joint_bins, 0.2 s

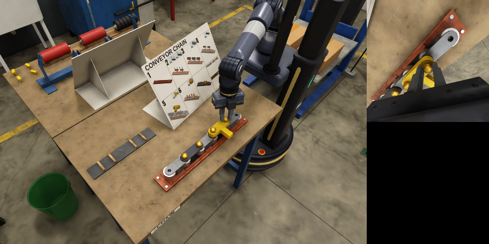R joints -106 62 36 6 76 135, -141 628 97, -12 7 -99, -50 -87 0, 22. Torso joints 505. Base. Camera -497 1203 858, 46 -44 -77, -69 -72 0

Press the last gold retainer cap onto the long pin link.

128 128 128 128 128 128 0 128 128 128 128
